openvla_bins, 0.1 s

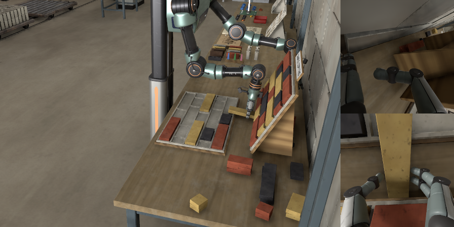R 418 -5 1899, -10 86 50, 28 -46 84, 58, tips 0 -38 145, 12 37 146, -12 37 146. L 688 -168 1967, -2 93 -36, -60 -30 -74, 54, tips 0 -28 107, 12 -94 136, -12 -103 128. Base. Camera 1791, 0 -88 -48

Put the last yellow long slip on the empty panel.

124 127 129 128 128 128 119 128 128 128 128 128 128 128 128 128 128 128 128 128 128 128 109 128 128 128 128 128 128 128 128 128 128 128 128
